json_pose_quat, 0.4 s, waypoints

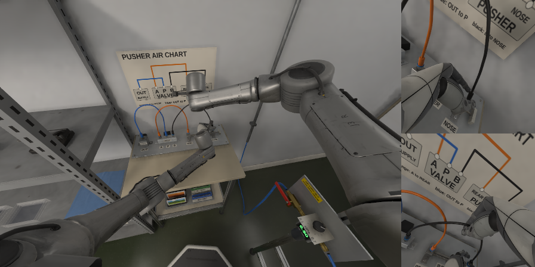R 778 90 256, 14 3 -99, 98 16 15, 0, tips 17 44 135, 18 55 135, 7 48 67, -11 46 60. L 802 -33 91, 64 -63 -43, -63 -76 17, 12, tips 15 -31 134, 16 -70 136, 7 -47 80, -11 -43 71. Base. Head 3 44. Camera 140 5 669, 71 4 -70, 5 -100 0
{"right": {"position": [0.778, 0.090, 0.256], "rotation": [0.044, 0.646, 0.760, 0.058], "gripper": 0.000, "thumb": [0.017, 0.044, 0.135], "index": [0.018, 0.055, 0.135], "middle": [0.007, 0.048, 0.067], "ring": [-0.011, 0.046, 0.060]}, "left": {"position": [0.802, -0.033, 0.091], "rotation": [0.249, 0.810, -0.243, 0.473], "gripper": 0.012, "thumb": [0.015, -0.031, 0.134], "index": [0.016, -0.070, 0.136], "middle": [0.007, -0.047, 0.080], "ring": [-0.011, -0.043, 0.071]}, "base": [0.000, 0.000, 0.000], "head": [0.054, 0.769]}

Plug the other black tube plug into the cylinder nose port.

{"right": {"gripper": 0.001, "thumb": [0.019, 0.059, 0.130], "index": [0.021, 0.041, 0.131]}, "left": {"position": [0.802, -0.033, 0.092], "rotation": [0.247, 0.808, -0.245, 0.477], "gripper": 0.001, "thumb": [0.016, -0.038, 0.134], "index": [0.017, -0.061, 0.136]}, "head": [0.042, 0.755]}
